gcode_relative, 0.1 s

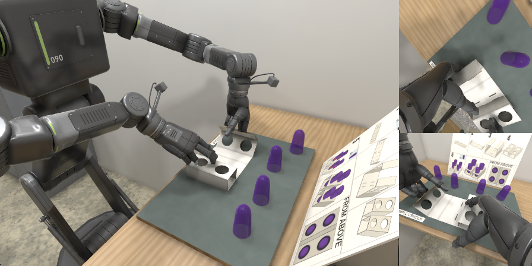R 448 62 921, 4 50 -86, 100 0 4, 96, tips 15 -12 123, 24 106 124, 6 107 125, -10 40 66, -22 39 60. L 508 190 918, 0 -71 -71, -1 -71 71, 96, tips 15 12 123, 24 -106 124, 6 -106 125, -10 -40 66, -21 -39 60. Base. Camera 789 -456 1359, -46 73 -52, 85 52 -3

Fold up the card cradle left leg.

T2 G91 G1 X0.6 Y0.4 Z0.7
